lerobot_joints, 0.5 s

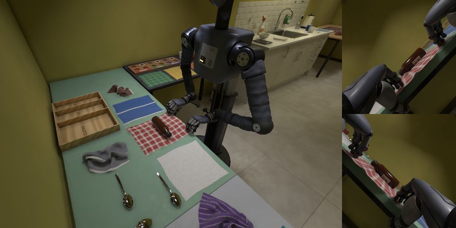R joints -23 33 -57 109 -100 -58 102, 298 -99 7, 74 0 -67, 66 20 72, 43, tips 13 -2 124, 21 55 126, 4 56 126, -13 56 121, -28 70 109. L joints 6 39 -96 109 -83 -84 101, 292 96 8, 74 0 -67, -65 21 -73, 43, tips 12 2 125, 21 -55 126, 4 -56 125, -12 -56 122, -28 -70 110. Torso joints 760. Base. Camera 820 684 732, -44 -66 -61, -84 54 2
{"right_j1.pos": -23.3, "right_j2.pos": 32.8, "right_j3.pos": -57.5, "right_j4.pos": 108.6, "right_j5.pos": -100.4, "right_j6.pos": -57.6, "right_j7.pos": 102.0, "right_grip.pos": 44, "right_thumb_x.pos": 13.0, "right_thumb_y.pos": -2.0, "right_thumb_z.pos": 123.8, "right_index_x.pos": 21.3, "right_index_y.pos": 55.5, "right_index_z.pos": 125.8, "right_middle_x.pos": 4.4, "right_middle_y.pos": 55.9, "right_middle_z.pos": 125.8, "right_ring_x.pos": -12.7, "right_ring_y.pos": 56.3, "right_ring_z.pos": 121.4, "right_little_x.pos": -28.0, "right_little_y.pos": 70.3, "right_little_z.pos": 108.8, "left_j1.pos": 6.1, "left_j2.pos": 38.7, "left_j3.pos": -95.6, "left_j4.pos": 108.7, "left_j5.pos": -83.3, "left_j6.pos": -84.4, "left_j7.pos": 100.8, "left_grip.pos": 44, "left_thumb_x.pos": 12.3, "left_thumb_y.pos": 2.0, "left_thumb_z.pos": 124.7, "left_index_x.pos": 20.6, "left_index_y.pos": -55.5, "left_index_z.pos": 125.7, "left_middle_x.pos": 4.1, "left_middle_y.pos": -55.7, "left_middle_z.pos": 125.3, "left_ring_x.pos": -12.4, "left_ring_y.pos": -56.1, "left_ring_z.pos": 121.9, "left_little_x.pos": -28.0, "left_little_y.pos": -70.0, "left_little_z.pos": 109.6, "t1.pos": 760.0, "forward.pos": 0.0, "left.pos": 0.0, "turn_left.pos": 0.0}

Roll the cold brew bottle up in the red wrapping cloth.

{"right_j1.pos": -23.2, "right_j2.pos": 32.8, "right_j3.pos": -57.5, "right_j4.pos": 108.3, "right_j5.pos": -100.4, "right_j6.pos": -57.6, "right_j7.pos": 102.1, "right_grip.pos": 45, "right_thumb_x.pos": 12.9, "right_thumb_y.pos": -2.1, "right_thumb_z.pos": 123.8, "right_index_x.pos": 21.3, "right_index_y.pos": 56.0, "right_index_z.pos": 125.7, "right_middle_x.pos": 4.4, "right_middle_y.pos": 55.8, "right_middle_z.pos": 125.8, "right_ring_x.pos": -12.1, "right_ring_y.pos": 55.8, "right_ring_z.pos": 121.1, "right_little_x.pos": -28.0, "right_little_y.pos": 71.1, "right_little_z.pos": 109.6, "left_j1.pos": 6.1, "left_j2.pos": 38.7, "left_j3.pos": -95.6, "left_j4.pos": 108.4, "left_j5.pos": -83.3, "left_j6.pos": -84.3, "left_j7.pos": 101.1, "left_grip.pos": 44, "left_thumb_x.pos": 12.2, "left_thumb_y.pos": 2.1, "left_thumb_z.pos": 124.7, "left_index_x.pos": 20.5, "left_index_y.pos": -55.4, "left_index_z.pos": 125.7, "left_middle_x.pos": 4.3, "left_middle_y.pos": -55.3, "left_middle_z.pos": 125.1, "left_ring_x.pos": -12.4, "left_ring_y.pos": -56.1, "left_ring_z.pos": 121.9, "left_little_x.pos": -28.0, "left_little_y.pos": -70.0, "left_little_z.pos": 109.6, "t1.pos": 759.9, "forward.pos": 0.0, "left.pos": 0.0, "turn_left.pos": 0.0}
